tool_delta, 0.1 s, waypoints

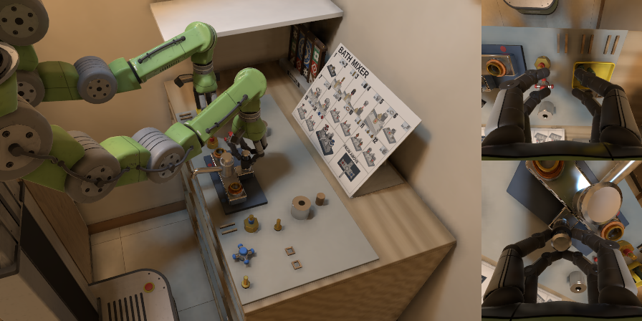R 22 804 797, 0 100 0, -89 0 46, 24, tips 18 -20 146, 18 20 146, -18 5 141, -18 -5 141. L -112 771 973, 0 100 0, -33 0 95, 37, tips 19 26 147, 18 -26 146, -18 -26 147, -18 26 147. Base. Camera 896, 0 72 69, 100 0 0

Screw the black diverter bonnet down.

R502492499500500551486t501516495i500476491m500489496r500511496 L500500500500500502501t500500500i500500500m500500500r500501500 B500501500
